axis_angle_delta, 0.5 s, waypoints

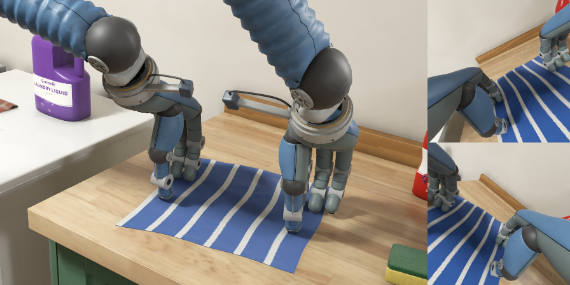R 763 -533 936, 0 0 -100, 98 21 0, 56, tips 26 34 198, 37 116 199, 7 117 199, -22 118 194. L 714 -303 936, 2 -6 -100, -98 -21 -1, 57, tips 26 -34 198, 37 -116 200, 7 -116 199, -22 -118 194. Camera -45 -854 1428, 78 48 -41, 55 -83 6

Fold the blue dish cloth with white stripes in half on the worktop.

right position: 0.0 0.0 -0.2; rotation: 0.04 0.90 0.43 0.1; gripper: 4.7; thumb: 0.0 0.5 0.1; index: 0.0 -0.5 0.1; middle: 0.0 -0.4 0.0; ring: 0.0 -0.5 0.0
left position: -0.1 0.0 -0.4; rotation: -0.33 0.94 -0.12 0.3; gripper: 4.7; thumb: 0.0 -0.5 0.0; index: 0.0 0.6 0.0; middle: 0.0 0.4 0.1; ring: 0.0 0.5 0.0
